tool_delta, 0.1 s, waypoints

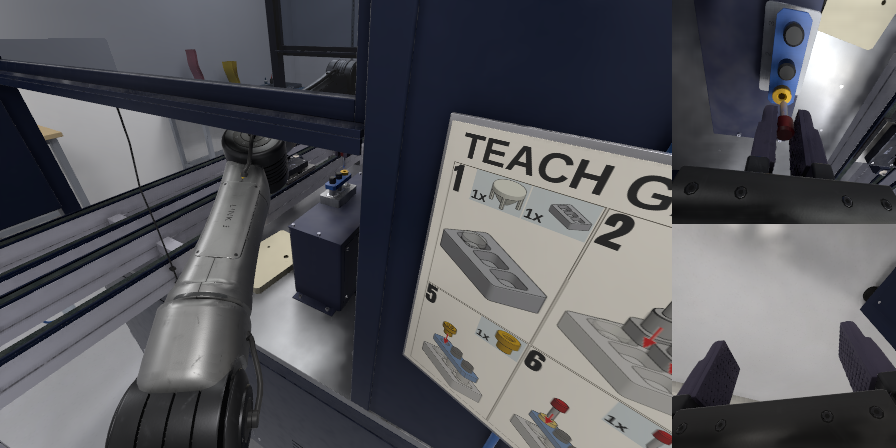R 72 749 -213, 0 100 0, -9 0 100, 94. L 21 262 759, -1 100 1, -86 -1 51, 15. Base. Head 85 33. Camera 1378, 0 54 84, 100 0 0

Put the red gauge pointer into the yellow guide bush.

R500500500 L500499500501501500485 B500500500
